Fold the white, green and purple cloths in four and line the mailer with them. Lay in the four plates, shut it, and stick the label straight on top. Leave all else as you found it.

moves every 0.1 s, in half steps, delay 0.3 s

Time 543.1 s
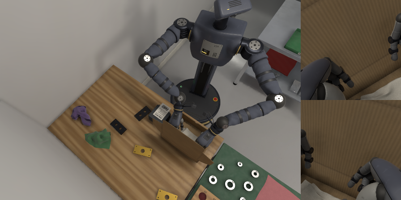C564 R532813349527588461445481419013t515527624i515566625m507544574r490541566l479539559e477745439 L556813331473596500565518574013t516473624i515433625m507456574r490459566l479461559e661754373

R497464537504500498500 L519462521503500497500
R500474528 L514474517
R499484517501498498500 L508484509
R498494506 L503494503
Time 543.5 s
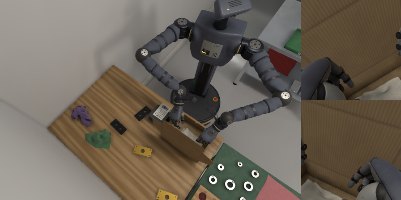C564 R532804357528589464445484418013t515527624i515566625m507544574r490541566l479539559e473738444 L561804335475597503566515574013t516473624i515433625m507456574r490459566l479461559e666749374

L500498500
hold
hold
hold
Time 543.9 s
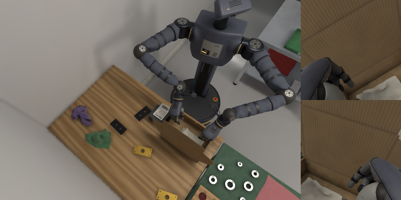C564 R532801360529589465445485418013t515527624i515566625m507544574r490541566l479539559e472737445 L562801337476597503565514574013t516473624i515433625m507456574r490459566l479461559e668748375

hold
R493496502500498503500 L499494504500498500500
R485492503501494508500 L501488508497496500500
R471484507501488514500 L503476518494490500500
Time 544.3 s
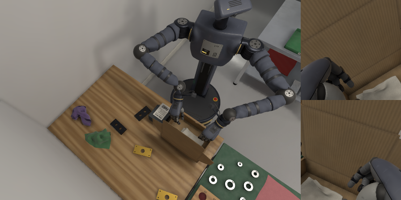C564 R532801360529589465445486418013t515527624i515566625m507544574r490541566l479539559e472737445 L562801337476597503566514574013t516473624i515433625m507456574r490459566l479461559e668748375

R458476512502484520500 L505468528492486501500
R450472516501482524500e480460536 L504464532490484502500
R450472516499480526500e482460537 L504462532490484502500
R452474517501480524500e483462538 L505462531490484499500
